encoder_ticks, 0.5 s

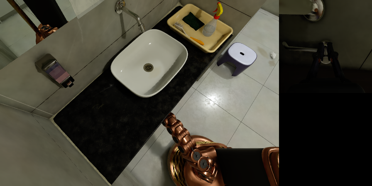R joints 34 23 15 10 -35 -8 104, 633 -750 565, 66 -75 1, -10 -10 -99, 9. Torso joints 29. Camera 556 -187 1657, -2 -37 -93, -100 7 0
2433,2307,2215,2162,1651,1962,3233,9,29

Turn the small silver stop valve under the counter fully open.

2380,2310,2249,2149,1569,1965,3056,0,29
